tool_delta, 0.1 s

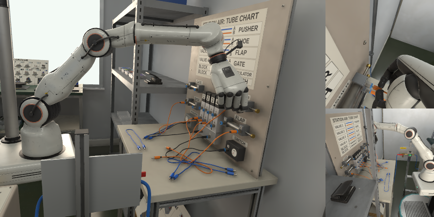R 293 195 851, 23 90 37, 31 30 -90, 0, tips 25 53 154, 26 80 156, 9 62 93, -14 58 83, -30 58 75. Base. Camera 1311, 2 24 97, 100 -8 0

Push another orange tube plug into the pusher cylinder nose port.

R500500500500500500501t502516492i503484491m500502498r500502498l500501498 B500500500
